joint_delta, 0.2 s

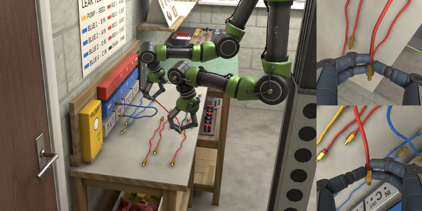R joints -15 16 75 -20 -113 -40, 530 -129 960, 12 11 -99, 62 77 16, 4, tips 0 -12 126, 12 9 131, -12 10 131. L joints -17 -13 106 11 -114 37, 361 142 955, 27 13 -95, -92 -26 -29, 3, tips 0 12 127, 12 -6 130, -12 -10 132. Torso joints 837. Base. Camera 184 1411 1614, 18 -90 -40, -98 -21 2

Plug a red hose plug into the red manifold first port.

R491491566462505375496t500508495i500491494m500490494 L491524506414501317497t500493497i500507495m500509494 B500500500
